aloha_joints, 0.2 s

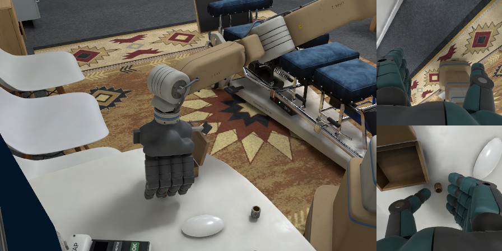R joints 30 59 44 -125 82 115, 520 -718 802, 17 -2 -99, 80 59 12, 41, tips 0 -35 180, 43 31 183, 14 31 183, -14 31 183, -43 31 183. L joints 54 16 66 18 -116 100, 654 241 888, 0 0 -100, 0 -100 0, 156, tips 0 97 180, 43 -93 183, 14 -93 183, -14 -93 183, -43 -93 183. Torso joints 470. Camera 1085 -456 1450, -75 -26 -60, -33 94 1
[0.940, 0.279, 1.144, 0.320, -2.023, 1.743, 1.00, 0.000, 0.097, 0.180, 0.043, -0.093, 0.183, 0.014, -0.093, 0.183, -0.014, -0.093, 0.183, -0.043, -0.093, 0.183, 0.531, 1.031, 0.776, -2.185, 1.424, 2.000, 0.26, 0.000, -0.035, 0.180, 0.043, 0.031, 0.183, 0.014, 0.031, 0.183, -0.014, 0.031, 0.183, -0.043, 0.031, 0.183, 0.470]

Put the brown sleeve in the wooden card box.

[0.940, 0.279, 1.144, 0.320, -2.022, 1.743, 1.00, 0.000, 0.097, 0.180, 0.043, -0.093, 0.183, 0.014, -0.093, 0.183, -0.014, -0.093, 0.183, -0.043, -0.093, 0.183, 0.530, 1.012, 0.754, -2.197, 1.396, 1.989, 0.20, 0.000, -0.031, 0.180, 0.043, 0.028, 0.183, 0.014, 0.028, 0.183, -0.014, 0.028, 0.183, -0.043, 0.028, 0.183, 0.470]
